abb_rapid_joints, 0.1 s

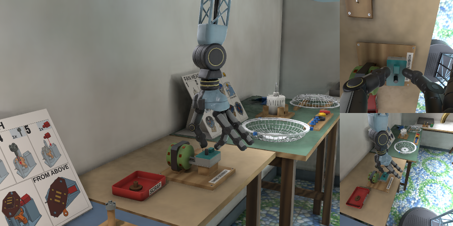R joints 36 70 9 112 -90 9 -124, 513 -237 108, -2 1 -100, -100 -2 2, 25, tips 0 -24 175, 30 122 160, 0 23 178, -30 121 160. Torso joints 869. Camera -22 808 480, 54 -81 -23, -84 -55 -2
MoveAbsJ [36.2,69.7,9.2,111.9,-90.1,9.0,-123.8], vmax, fine, tool0;
g_MoveTo 24.5;
Set_thumb [0.0,-24.5,175.4];
Set_index [30.3,121.9,159.6];
Set_middle [0.0,23.4,178.0];
Set_ring [-30.3,121.0,160.4];
Set_torso [868.8];

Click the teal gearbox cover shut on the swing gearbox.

MoveAbsJ [37.1,67.7,10.4,113.3,-86.2,10.0,-128.0], vmax, fine, tool0;
Set_thumb [0.0,-25.1,175.4];
Set_index [30.3,123.9,158.2];
Set_middle [0.0,23.2,178.1];
Set_ring [-30.3,124.5,157.4];
